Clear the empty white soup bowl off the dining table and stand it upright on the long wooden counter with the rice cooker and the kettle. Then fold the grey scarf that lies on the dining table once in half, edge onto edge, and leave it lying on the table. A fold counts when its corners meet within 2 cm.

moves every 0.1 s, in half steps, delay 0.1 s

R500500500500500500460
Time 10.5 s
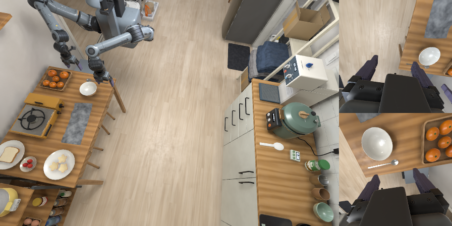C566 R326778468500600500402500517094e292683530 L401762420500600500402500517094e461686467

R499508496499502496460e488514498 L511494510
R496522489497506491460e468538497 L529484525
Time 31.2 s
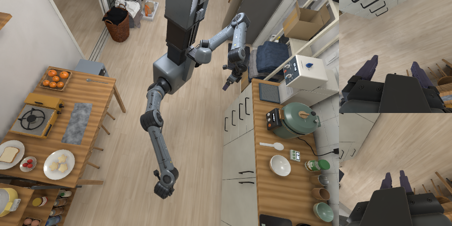C566 R514767250522597512433524430025e487694324 L624741414500600500430500428094e631671490

B444480443
B448481448
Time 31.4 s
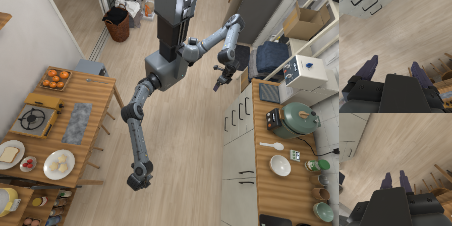C566 R482767258523597510426524437025e462694335 L608741411500600500424500435094e621671486

B453482452
B459484458
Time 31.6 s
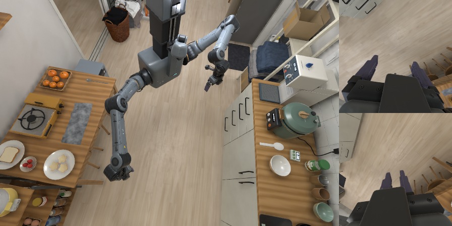C566 R455767267524597508421524443025e441694346 L593741409500600500419500442094e612671483

B465486464
B471489471
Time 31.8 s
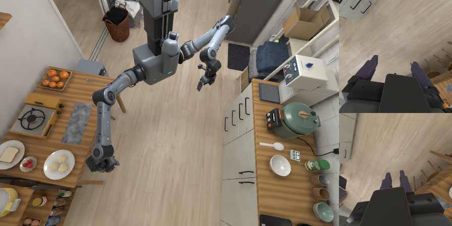C566 R429767279524597506417524450025e419694360 L578741409500600500414500448094e602671481

B478492477
B485494484
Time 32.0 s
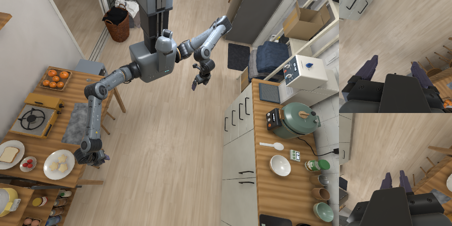C566 R418767284525597505415524452025e414694364 L572741409500600500413500451094e600671480

B492496492
hold
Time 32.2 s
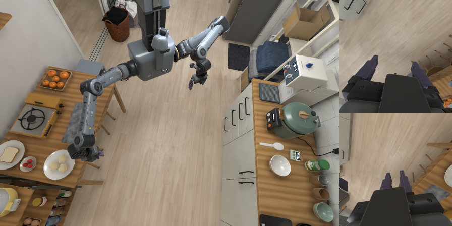C566 R411767289525597504414524455025e408694368 L567741410500600500411500454094e597671480

hold
hold
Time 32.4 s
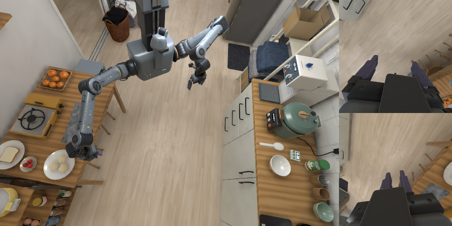C566 R409767290525597504414524455025e407694369 L566741410500600500411500454094e597671480

hold
hold
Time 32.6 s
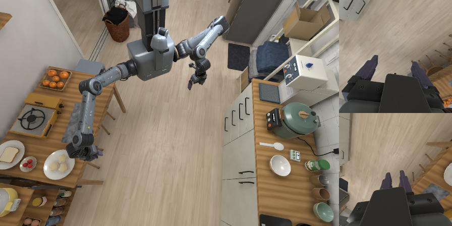C566 R410767289525597504414524455025e408694369 L567740410500600500411500454094e597671480

R478512509500494502500
R455524519497486504500
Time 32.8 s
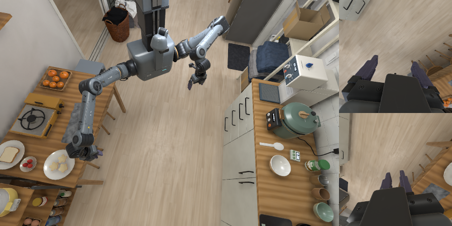C566 R410767289525597504414524455025e408694369 L567741410500600500411500454094e597671480

R433536528495480503500
R418542532495476505500
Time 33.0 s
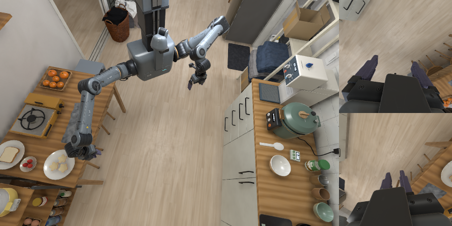C566 R405770291523597505416522450025e405694370 L567740410500600500411500454094e597671480

R412546535497472508500
R410546537497472508500
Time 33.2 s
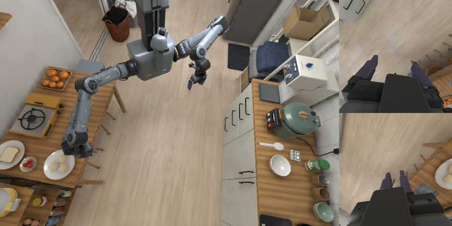C566 R396775295521598505421520442025e401694372 L567741410500600500411500454094e597671480

R410548537495472505500
R408548537495472505500
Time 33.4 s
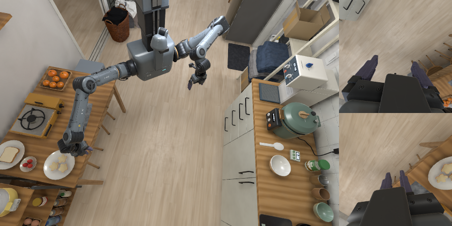C566 R386780299518598506427517434025e397695373 L567740410500600500411500454094e597671480

R410548537495472507500
R410546537495474507500
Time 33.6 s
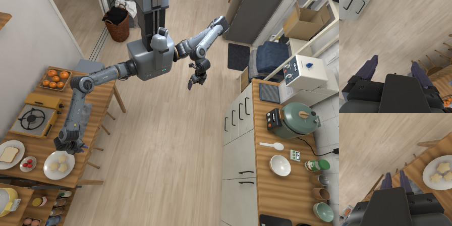C566 R375785303515599506435514426025e393697375 L567741410500600500411500454094e597671480

R410546537495474507500
R410546535495472507500
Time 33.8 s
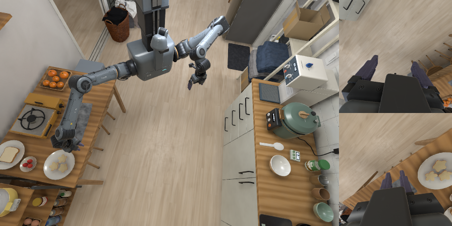C566 R365791307512599505443511419025e389698377 L567740410500600500411500454094e597671480

R410548535495472507500
R410548535495474507500
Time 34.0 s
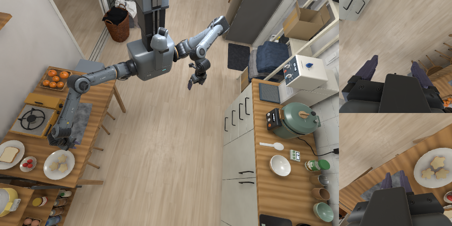C566 R352797312509600504454508412025e384702378 L567741410500600500411500454094e597671480

R410548535495474507500
R412550533495472507500
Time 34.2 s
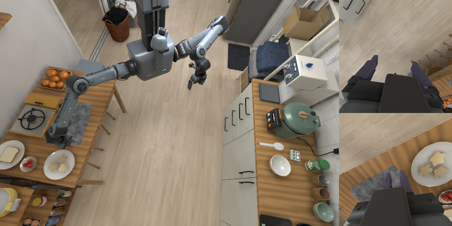C566 R345801315506600503461506408025e383704379 L567741410500600500411500454094e597671480

R425562529495474507500
R442568524495476505500
